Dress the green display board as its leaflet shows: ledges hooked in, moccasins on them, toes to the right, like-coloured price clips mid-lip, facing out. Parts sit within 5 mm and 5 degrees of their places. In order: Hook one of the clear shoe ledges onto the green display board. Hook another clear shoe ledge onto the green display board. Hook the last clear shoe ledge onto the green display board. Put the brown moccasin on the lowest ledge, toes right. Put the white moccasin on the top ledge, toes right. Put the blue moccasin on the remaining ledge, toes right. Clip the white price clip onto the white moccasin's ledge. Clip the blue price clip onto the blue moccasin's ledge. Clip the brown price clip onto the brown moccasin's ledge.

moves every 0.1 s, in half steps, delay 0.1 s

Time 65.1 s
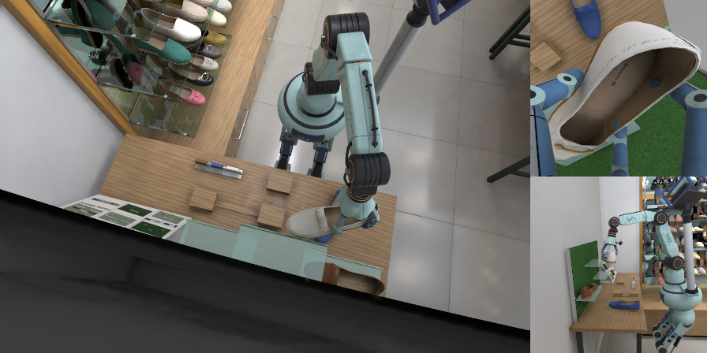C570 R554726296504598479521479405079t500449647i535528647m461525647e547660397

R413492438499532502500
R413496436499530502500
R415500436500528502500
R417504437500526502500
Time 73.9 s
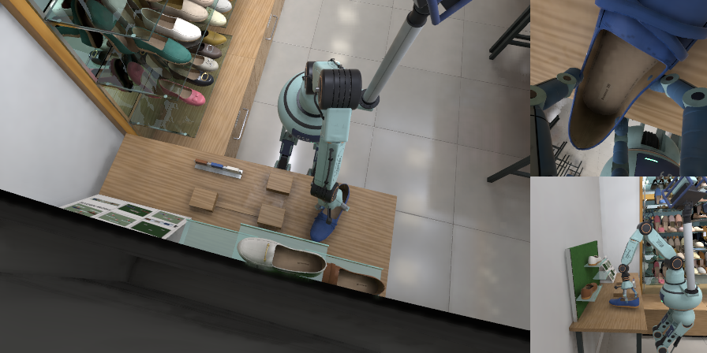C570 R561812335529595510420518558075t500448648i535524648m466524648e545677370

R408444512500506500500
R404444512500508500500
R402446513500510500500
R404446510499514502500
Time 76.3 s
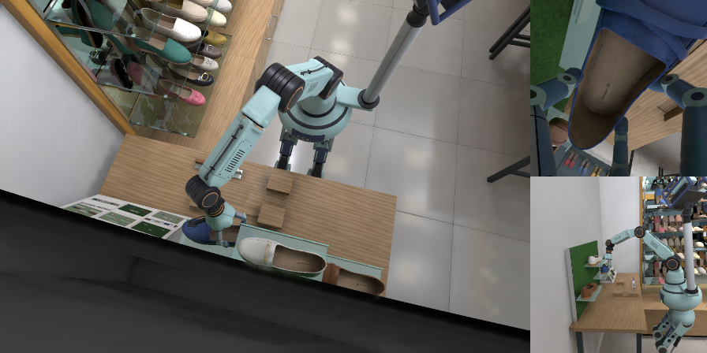C570 R467771297518596477525518595074t500448648i535524648m466524648e508684377

R500524457498512500500
R501516477
hold
hold
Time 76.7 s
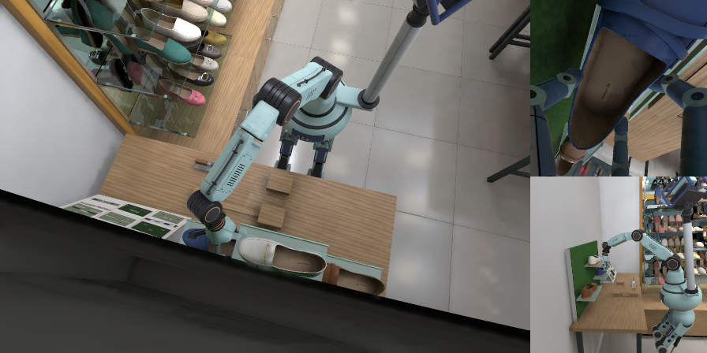C570 R466775288517595475532519593074t500448648i535524648m467524648e506691370

hold
R498510500501498504500
R494518499502498508500
R496520499502498508500
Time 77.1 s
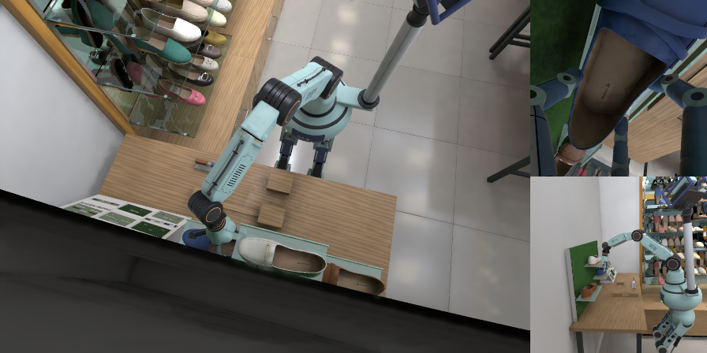C570 R466777288515596476530519593074t500448648i535524648m467524648e506691370

R498516499
R500510500500498502500
hold
hold
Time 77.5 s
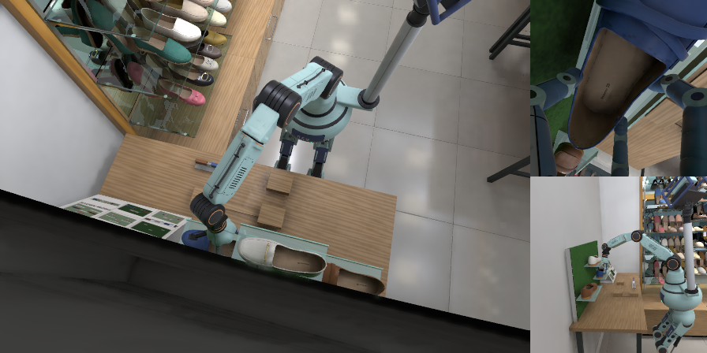C570 R465779288513596477529519594074t500448648i535524648m466523648e507692369

Rt500490499i507503500m490506500
Rt500478498i520511500m480511500
Rt500474495i520511499
Rt500480496i520511498m480512498
Rt500502499i511505498m490505498
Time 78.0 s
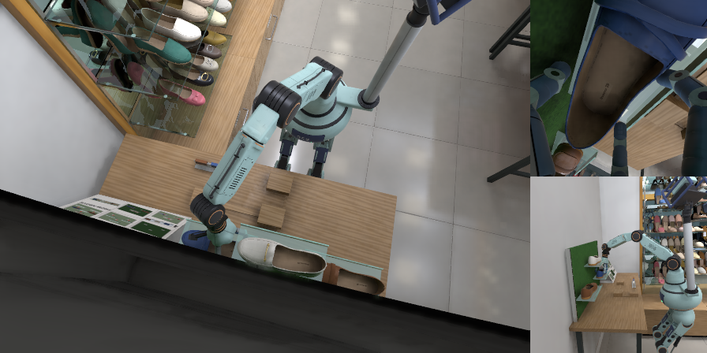C570 R465780288513596477529519594108t500430647i549531648m451531648e507692369

Rt500511501i503501500m496501499
Rt500520501i498498500m501498500
Rt500513501
Rt500502500i499498500m501498500
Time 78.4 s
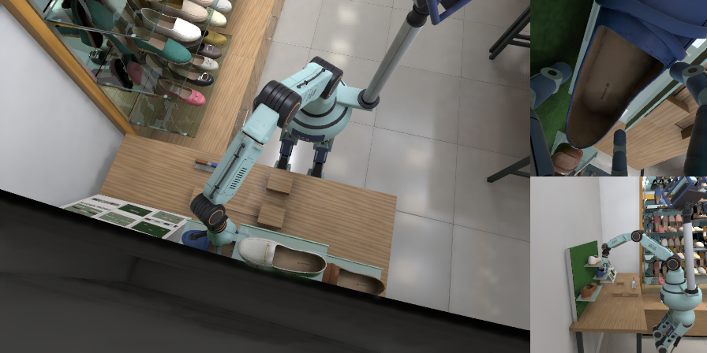C570 R465779288513596477529519594114t500439647i557535647m443535647e507692369

Rt500496500
Rt500495499i500499500
Rt500497500i500499500
R500496500t500499500
R499474502
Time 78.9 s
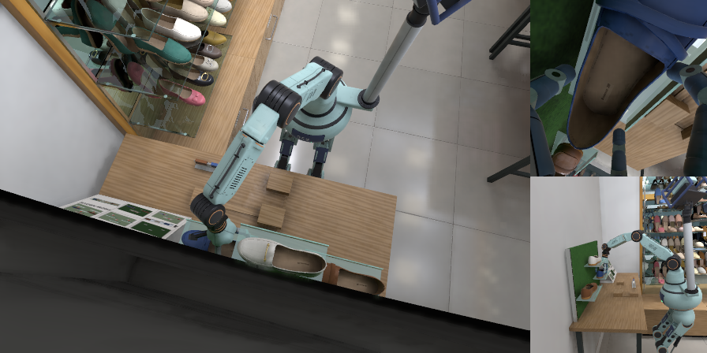C570 R465779288513596476529519594112t500439646i556533647m444533647e507692369

R496450507500498500500t500501500
R490452525497490505500
R484472547494478510500
R480494571492460518500
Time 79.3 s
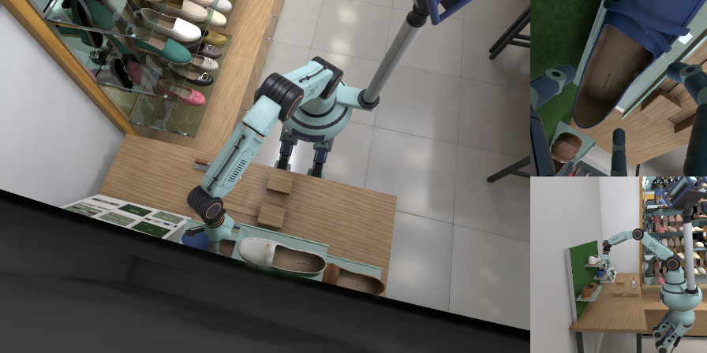C570 R464771292512596476523521595111t500440647i556533647m444533647e508688372

R478512588488444528500
R478520588489440533500
R480520581491438539500
R482518572496440542500
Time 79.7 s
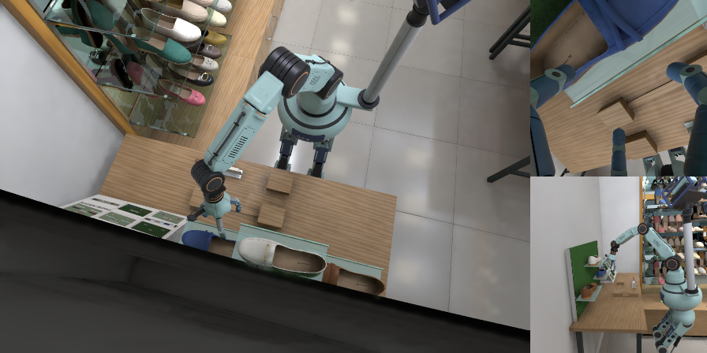C570 R459774310502596471479529593111t500440647i556533647m444533647e511677383

R484516570498442544500
R487518567502440543500
R486518563508440543500
R488518562512440542500
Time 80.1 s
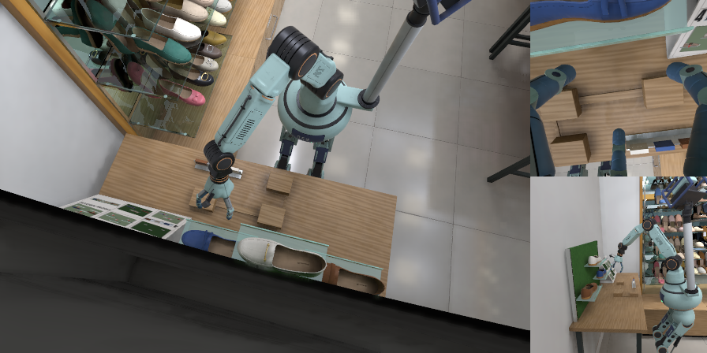C570 R455777324486593467433516573111t500440647i556533647m444533647e516669392

R492518562515440538500
R494520561516440533500
R493522559519438528500
R495522557518440524500
